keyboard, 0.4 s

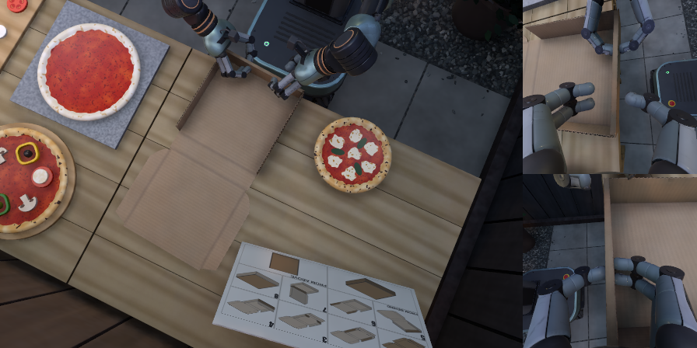R -32 1070 444, 63 67 -40, -50 -5 -87, 6, tips 0 -12 128, 12 11 130, -12 11 130. L 43 1016 400, -58 81 10, 49 24 84, 38, tips 0 28 129, 12 -27 131, -12 -27 131. Base. Camera 1086, 0 99 16, 100 0 0

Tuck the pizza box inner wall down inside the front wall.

R> d4 r1 w20 q1 x6 L> d3 r14 s28 k9 e6 j1 z22 thumb 0 10 10 index 0 -10 9 middle 0 -10 9
